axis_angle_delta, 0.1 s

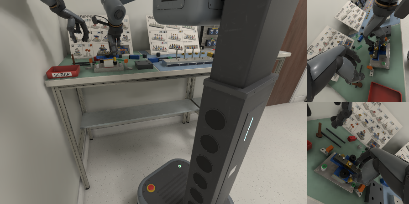R 512 84 937, 0 1 -100, 93 -37 0, 30, tips 17 24 123, 26 70 125, 6 70 125, -13 41 63. L 588 220 1006, 0 0 -100, -33 94 0, 36, tips 17 -21 124, 26 -73 125, 6 -73 124, -13 -40 66. Base. Camera -278 454 1104, 68 -55 -48, -63 -78 1

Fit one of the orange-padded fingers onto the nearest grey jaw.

right position: 0.0 0.0 0.0; gripper: 3.0; thumb: 0.0 -0.1 0.0; index: 0.0 0.0 0.0; middle: 0.0 0.1 0.0; ring: 0.0 -0.1 0.3
left position: 0.0 0.0 0.0; gripper: 3.6; thumb: 0.0 0.1 0.0; index: 0.0 0.0 0.0; middle: 0.0 0.0 0.0; ring: 0.0 0.0 0.0
base: 0.0 0.0 0.0
